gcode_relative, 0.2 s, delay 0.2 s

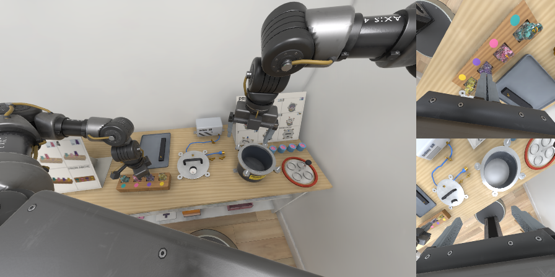R 456 -34 1135, 0 0 -100, 0 -100 0, 110. L 339 374 875, 5 2 -100, 67 74 4, 1. Base. Camera 125 19 1490, 62 16 -77, 25 -97 0

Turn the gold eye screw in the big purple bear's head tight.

T2 G91 G1 X0.1 Y0.2 Z0.6 A1.0 B1.0 C-25.4 S0.1
